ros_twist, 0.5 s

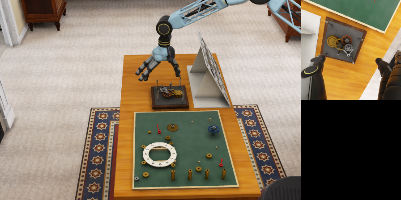R 885 -184 145, 4 6 -100, 87 49 6, 152, tips 0 -90 176, 30 124 157, 0 88 178, -30 124 157. Camera 600 1388 1205, 17 -78 -61, -98 -21 -1

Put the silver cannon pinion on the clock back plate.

twist: {linear: {x: 0.001, y: 0.203, z: -0.010}, angular: {x: -0.03, y: 0.00, z: 0.51}}
gripper: {position: 0.120}
thumb: {thumb_x: 0.000, thumb_y: 0.028, thumb_z: 0.000}
index: {index_x: 0.000, index_y: 0.000, index_z: 0.000}
middle: {middle_x: 0.000, middle_y: -0.035, middle_z: -0.001}
ring: {ring_x: 0.000, ring_y: 0.000, ring_z: 0.000}
